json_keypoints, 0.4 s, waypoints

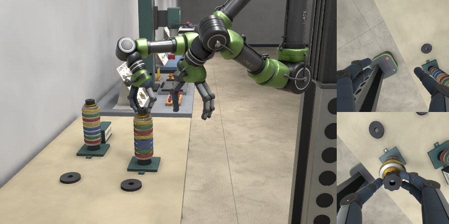R 577 45 243, 0 0 -100, 88 -48 0, 34, tips 0 -29 145, 12 22 147, -12 23 147. L 381 357 332, 0 -1 -100, 84 -55 0, 90, tips 0 54 145, 12 -53 146, -12 -53 147. Base. Camera 355 1358 631, 9 -95 -29, -100 -9 -1
{"right": {"points": [577.5, 44.4, 363.5, 553.3, 57.8, 243.6, 601.1, 31.6, 243.4], "thumb": [0.0, -28.9, 145.4], "index": [11.5, 22.4, 146.9], "middle": [-11.5, 23.0, 146.9]}, "left": {"points": [380.9, 357.6, 451.7, 426.8, 326.7, 331.9, 334.8, 386.8, 331.5], "thumb": [0.0, 54.1, 145.3], "index": [11.5, -52.9, 146.4], "middle": [-11.5, -52.9, 146.6]}, "base": [0.0, 0.0, 0.000]}

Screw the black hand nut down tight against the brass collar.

{"right": {"points": [577.0, 45.1, 362.4, 566.0, 59.8, 242.4, 587.1, 30.8, 242.3], "thumb": [0.0, -10.9, 140.4], "index": [11.5, 12.0, 142.8], "middle": [-11.5, 11.9, 143.0]}, "left": {"points": [381.0, 357.5, 451.7, 426.6, 326.8, 331.9, 335.1, 386.6, 331.6], "thumb": [0.0, 53.8, 145.3], "index": [11.5, -52.5, 146.5], "middle": [-11.5, -52.5, 146.6]}}
